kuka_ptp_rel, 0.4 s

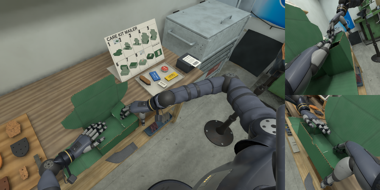R joints 64 51 -81 118 46 -42 46, 501 -73 893, 7 27 -96, 81 55 21, 96, tips 15 -11 123, 21 104 125, 4 105 125, -13 106 121, -28 103 103. L joints 42 38 -51 70 130 -62 -79, 543 113 832, -6 -61 -79, -22 78 -58, 30, tips 56 -103 74, 27 -143 97, 4 -153 102, -17 -145 98, -40 -122 85. Torso joints 670. Base. Camera 204 178 1578, 44 -46 -78, -69 -72 4

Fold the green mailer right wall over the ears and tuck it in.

R: PTP_REL {A1 6.66, A2 1.39, A3 -6.01, A4 -5.52, A5 23.53, A6 6.92, A7 -30.61}
R: GRIP(95.5)
R: SET_thumb({thumb_x -0.1, thumb_y -1.4, thumb_z -0.2})
R: SET_middle({middle_x 0.1, middle_y 1.3, middle_z 0.0})
L: GRIP(29.4)
L: SET_thumb({thumb_x -4.6, thumb_y -2.2, thumb_z 0.4})
